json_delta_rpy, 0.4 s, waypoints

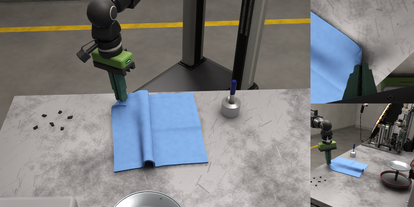R 717 315 39, 0 13 -99, 15 -98 -13, 4. Camera 1201 975 756, -50 -54 -68, -71 71 -4

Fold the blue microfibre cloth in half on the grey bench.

{"arm": {"position": {"x": 11.5, "y": -22.9, "z": -2.6}, "rotation": {"roll": -6.2, "pitch": -0.1, "yaw": 0.0}, "grip": 0.00}}
